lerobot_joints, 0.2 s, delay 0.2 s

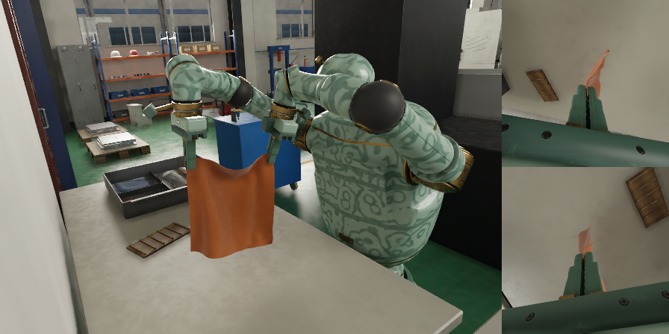R joints 140 8 -110 53 -102 124 -2, 604 -99 326, 6 -5 -100, -1 -100 5, 2. L joints 138 6 -82 104 142 -99 122, 378 -83 294, 20 -21 -96, 19 97 -17, 2. Torso joints 210. Base. Camera 868 639 570, -48 -82 -32, -85 53 -7
{"right_j1.pos": 140.1, "right_j2.pos": 8.4, "right_j3.pos": -109.9, "right_j4.pos": 53.5, "right_j5.pos": -101.7, "right_j6.pos": 124.3, "right_j7.pos": -1.6, "right_grip.pos": 2, "left_j1.pos": 137.9, "left_j2.pos": 6.4, "left_j3.pos": -81.7, "left_j4.pos": 104.1, "left_j5.pos": 141.9, "left_j6.pos": -99.2, "left_j7.pos": 122.1, "left_grip.pos": 2, "t1.pos": 210.3, "forward.pos": 0.0, "left.pos": 0.0, "turn_left.pos": 0.0}

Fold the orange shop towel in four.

{"right_j1.pos": 138.3, "right_j2.pos": 6.0, "right_j3.pos": -112.2, "right_j4.pos": 48.2, "right_j5.pos": -101.1, "right_j6.pos": 127.3, "right_j7.pos": -7.0, "right_grip.pos": 0, "left_j1.pos": 144.3, "left_j2.pos": -0.8, "left_j3.pos": -86.1, "left_j4.pos": 92.2, "left_j5.pos": 154.6, "left_j6.pos": -105.4, "left_j7.pos": 126.3, "left_grip.pos": 0, "t1.pos": 210.3, "forward.pos": 0.0, "left.pos": 0.2, "turn_left.pos": 0.0}
